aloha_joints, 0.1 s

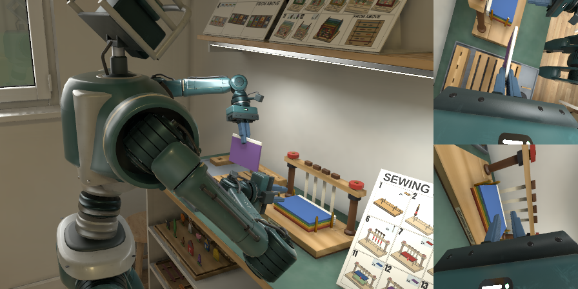R joints 42 25 -83 113 -27 -71 -8, 485 4 117, 93 24 -27, 27 5 96, 22. L joints 81 57 -77 79 114 -87 -58, 504 288 198, -7 -50 -86, -97 -15 17, 5. Torso joints 448. Base. Camera -127 -950 615, 37 88 -30, 92 -38 2
[1.407, 1.002, -1.340, 1.376, 1.985, -1.521, -1.006, 0.05, 0.742, 0.440, -1.448, 1.979, -0.468, -1.248, -0.139, 0.20, 0.448, 0.000, 0.000, 0.000]

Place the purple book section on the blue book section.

[1.420, 0.913, -1.327, 1.325, 2.116, -1.573, -0.814, 0.00, 0.713, 0.499, -1.502, 1.998, -0.766, -1.124, -0.012, 0.20, 0.447, 0.000, 0.000, 0.000]
